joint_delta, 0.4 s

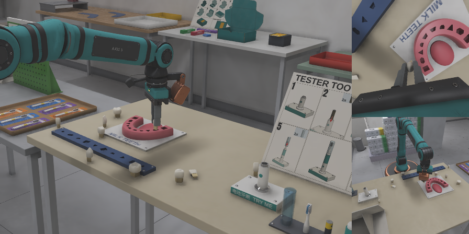R joints -15 18 86 0 76 28, 804 201 881, 0 0 -100, 23 97 0, 16. Camera 93 -993 1404, 52 78 -34, 84 -54 2

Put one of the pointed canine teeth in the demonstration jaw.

R471504505501491590497
